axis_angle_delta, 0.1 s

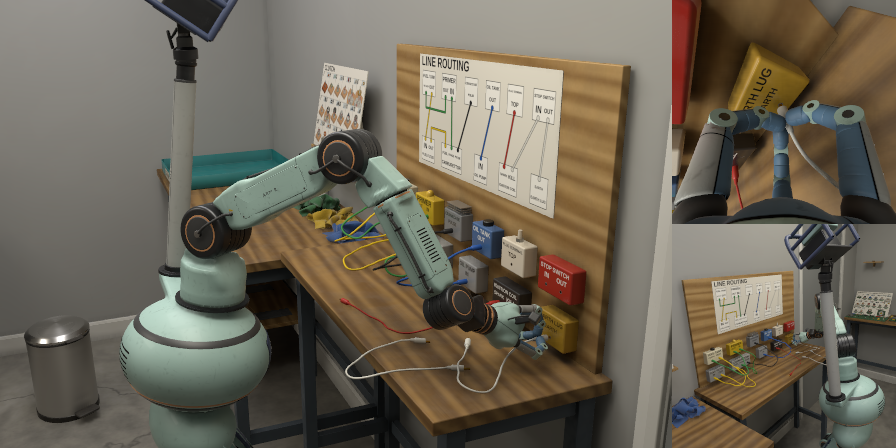R 553 -399 48, 89 6 -45, -45 -3 -89, 6, tips 0 -7 128, 13 4 131, -13 3 132. Base. Camera -290 -1508 714, 33 90 -29, 94 -35 -2

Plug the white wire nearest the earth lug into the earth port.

position: 0.2 0.1 0.0; rotation: -0.08 -0.70 -0.71 0.7; gripper: 0.0; thumb: 0.0 1.0 -0.7; index: -2.3 -1.0 -2.0; middle: 2.5 -0.8 -2.2
base: 0.0 0.0 0.0
